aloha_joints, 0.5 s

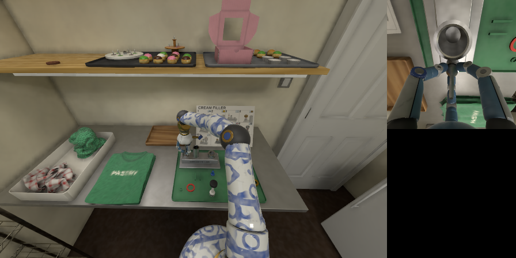R joints 16 53 48 71 -40 71 -108, 628 88 98, 2 -1 -100, -76 65 -2, 20, tips 0 -17 146, 16 9 146, -16 9 146. Torso joints 522. Base. Camera 26 137 721, 79 -13 -60, -16 -99 0
[0.282, 0.931, 0.832, 1.234, -0.695, 1.241, -1.882, 0.14, 0.000, -0.017, 0.146, 0.016, 0.009, 0.146, -0.016, 0.009, 0.146, 0.522, 0.000, 0.000, 0.000]

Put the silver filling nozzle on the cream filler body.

[0.282, 0.931, 0.832, 1.235, -0.695, 1.240, -1.882, 0.25, 0.000, -0.026, 0.146, 0.022, 0.013, 0.146, -0.023, 0.013, 0.146, 0.522, 0.000, 0.000, 0.000]
